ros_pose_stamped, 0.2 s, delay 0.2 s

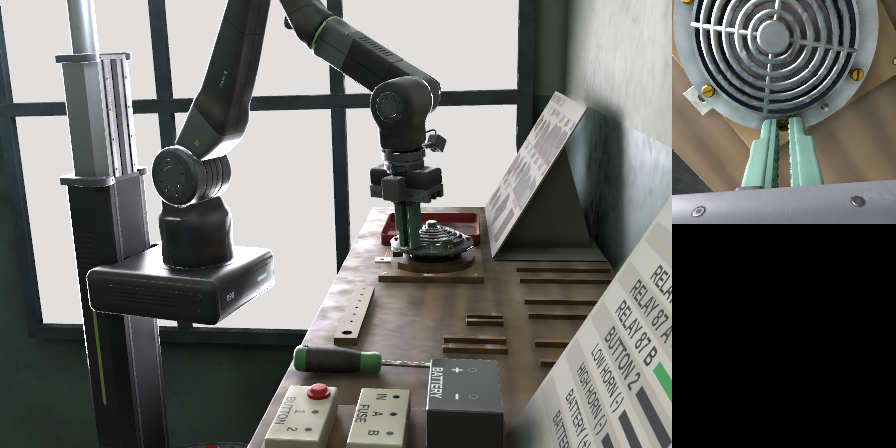R 545 -114 66, 3 8 -100, 96 -29 0, 8. Base. Camera 893 -1253 378, -38 90 -23, 92 38 -4
pose: {position: {x: 0.5449, y: -0.1138, z: 0.0659}, orientation: {x: -0.801, y: -0.597, z: -0.035, w: 0.024}}
gripper: {position: 0.0076}
base: {forward: 0.0000, left: 0.0000, turn_left: 0.000}

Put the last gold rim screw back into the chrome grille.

pose: {position: {x: 0.5446, y: -0.1143, z: 0.0640}, orientation: {x: -0.801, y: -0.597, z: -0.035, w: 0.024}}
gripper: {position: 0.0186}
base: {forward: 0.0001, left: -0.0001, turn_left: 0.000}
